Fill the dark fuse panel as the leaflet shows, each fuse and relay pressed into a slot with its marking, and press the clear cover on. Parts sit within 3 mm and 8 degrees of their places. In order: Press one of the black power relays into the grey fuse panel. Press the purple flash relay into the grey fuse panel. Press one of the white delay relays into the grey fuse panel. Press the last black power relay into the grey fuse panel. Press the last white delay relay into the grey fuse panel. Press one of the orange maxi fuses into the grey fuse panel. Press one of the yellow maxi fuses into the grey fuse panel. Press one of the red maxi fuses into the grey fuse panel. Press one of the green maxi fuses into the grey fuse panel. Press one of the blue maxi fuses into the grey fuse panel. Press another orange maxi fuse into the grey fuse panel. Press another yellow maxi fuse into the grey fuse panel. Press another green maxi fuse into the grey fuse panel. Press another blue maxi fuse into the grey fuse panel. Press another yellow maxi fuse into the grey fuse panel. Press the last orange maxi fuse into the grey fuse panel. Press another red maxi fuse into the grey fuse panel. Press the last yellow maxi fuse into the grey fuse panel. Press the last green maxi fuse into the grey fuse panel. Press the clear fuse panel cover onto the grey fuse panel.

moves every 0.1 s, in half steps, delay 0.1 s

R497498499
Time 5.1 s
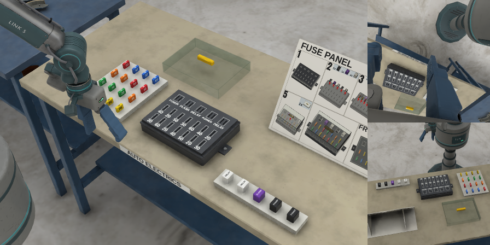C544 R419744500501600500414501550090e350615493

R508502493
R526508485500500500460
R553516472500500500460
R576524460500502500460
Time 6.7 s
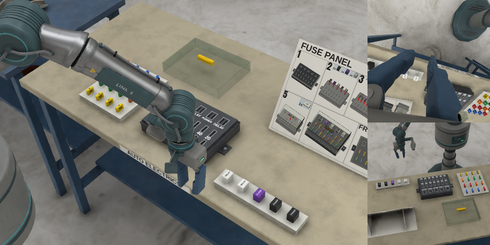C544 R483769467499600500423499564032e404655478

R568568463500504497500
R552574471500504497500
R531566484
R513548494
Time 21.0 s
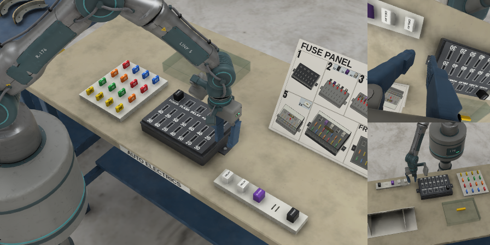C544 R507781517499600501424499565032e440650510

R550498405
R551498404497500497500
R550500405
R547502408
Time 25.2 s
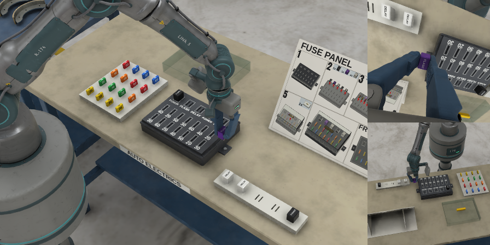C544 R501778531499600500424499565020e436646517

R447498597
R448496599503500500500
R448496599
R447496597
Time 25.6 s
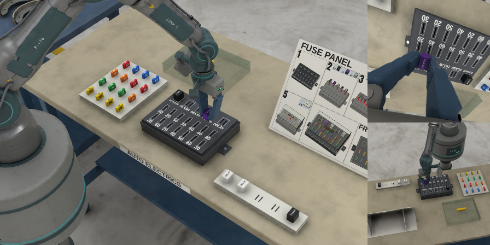C544 R490778551499600501424499565020e431644528

R447498597
R450502595
R455510585
R465518563
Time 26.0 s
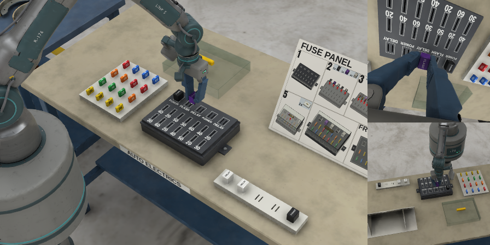C544 R480779571499600501424499565020e426644539

R479526534
R489522512
R496510501
hold
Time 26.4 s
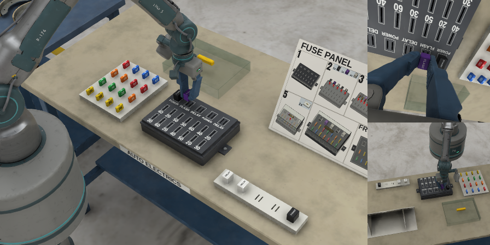C544 R478784575499600501424498565020e427647543

hold
hold
R497504500
R497512500
R497514500
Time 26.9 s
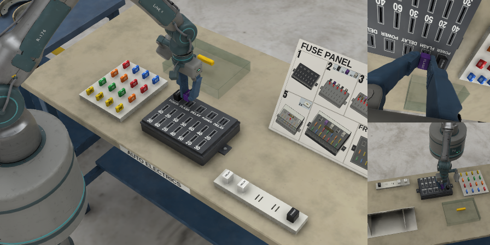C544 R478785575499600501424498565020e427648543

R497512500
R497510500
R497512500
R497514500
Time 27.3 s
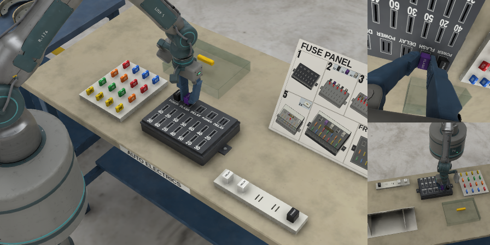C544 R478788576499600501424498565021e428649544

R497518500
R497520500
R496524498
hold
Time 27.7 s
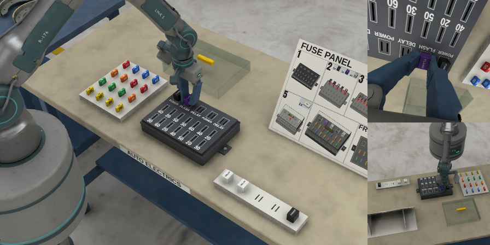C544 R478790576499600501424499565021e429651544

R496514498
R496506498
R496498498
R496496498
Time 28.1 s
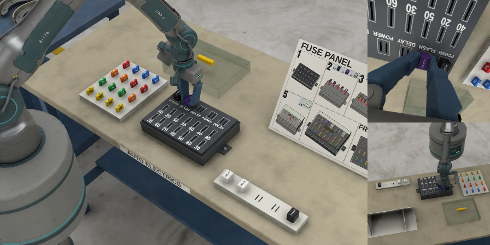C544 R478790576499600501424498565020e429650544

hold
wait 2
R496496498500500500514
R496496498500500500508
hold
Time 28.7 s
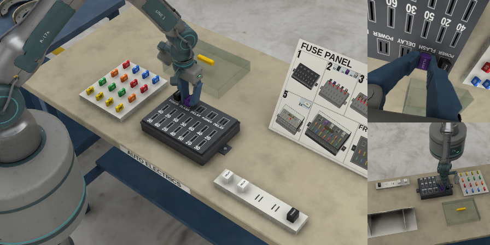C544 R478790576499600501424498565021e429650544

hold
R497494500
R497488500
R496480501
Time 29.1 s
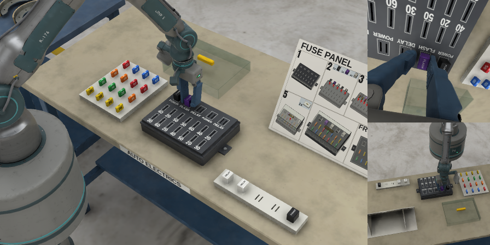C544 R478789576499600501424498565029e429650544

R496468501
R497458497
R506462479
R511474455
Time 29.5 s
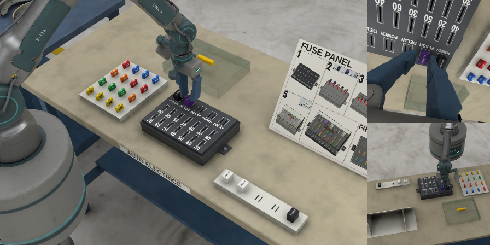C544 R478782574499600501424498565029e426645541

R523486429
R531492408500500500503
R533496399
R533498399
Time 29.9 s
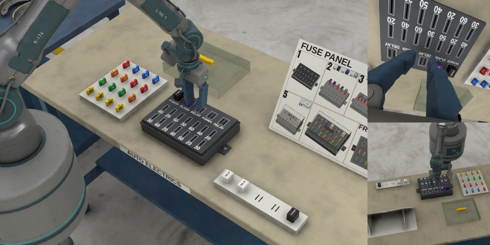C544 R484781557499600502424498565032e429643532

R533498399
R533498399
R533496396
R533496399497500497500
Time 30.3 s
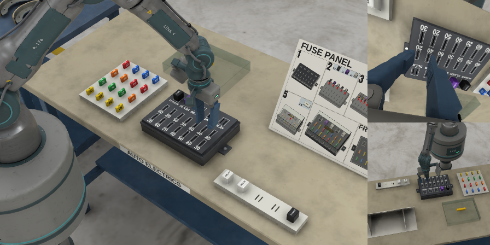C544 R492781536499600502424498565032e433644520

R533496399
R533498399
R535500397
R532508400497500500500
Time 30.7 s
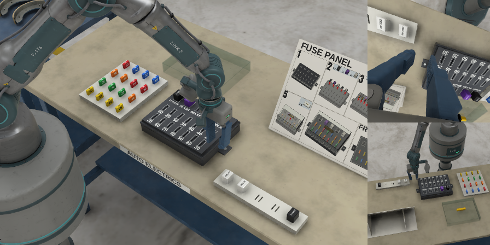C544 R500781515500600501424499565032e437646508

R525524417
R518540439
R511542467
R504534486
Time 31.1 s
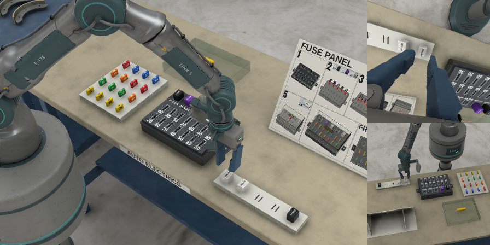C544 R505788501499600500424499565032e442652501

R499518496
hold
R496496498
hold
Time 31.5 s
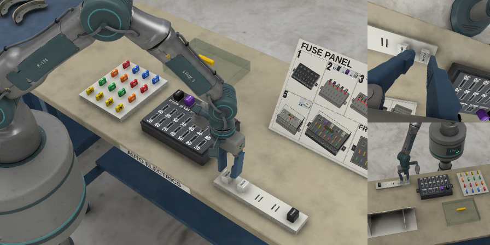C544 R505790501500600500424500565032e443654501

R497498500
R497506500
R497518500
R496528498
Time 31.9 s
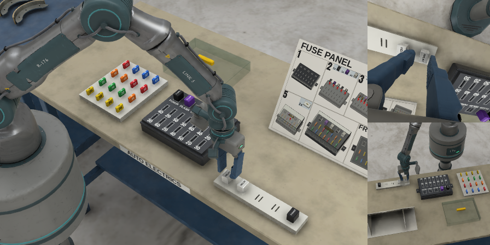C544 R505792501500600500424500565032e444655501

R497532500
R499524498
R500516497
hold
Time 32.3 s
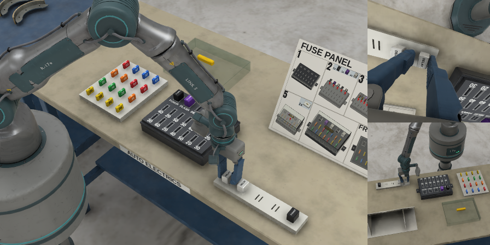C544 R505798501500600500424500565032e447659501

hold
hold
R497498500500500500468
R497498500
hold
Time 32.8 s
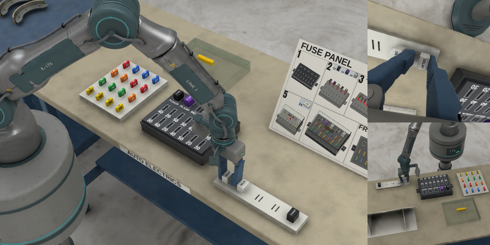C544 R505798500500600500424500565032e447659501

hold
hold
hold
R497486500
R497466500
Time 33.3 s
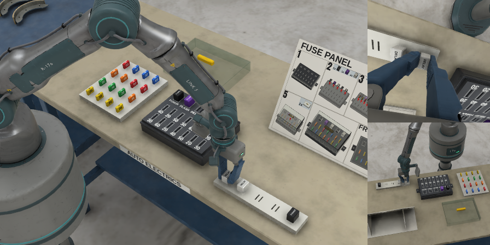C544 R505798500500600500424500565021e446659501

R495438504
R495414515
R489414539
R479432568
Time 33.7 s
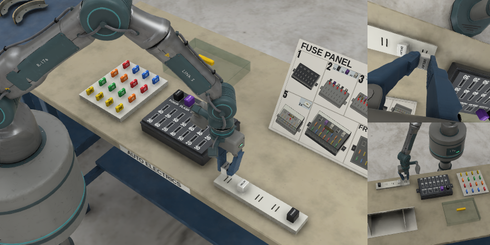C544 R505785503500600500424500565021e439649503

R473460592
R470480603501500502500
R470494606
R470496606
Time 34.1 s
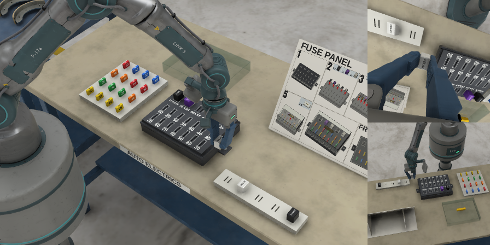C544 R499778522500600500424500565021e435644514

R468498607
R468498607503500500500
R469496607
R470496606
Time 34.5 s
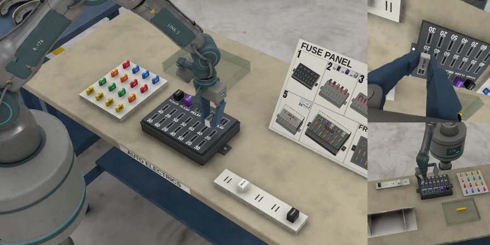C544 R493778544499600500424499565021e432644526

R471502600501500502500
R473512590
R480520568
R489524539
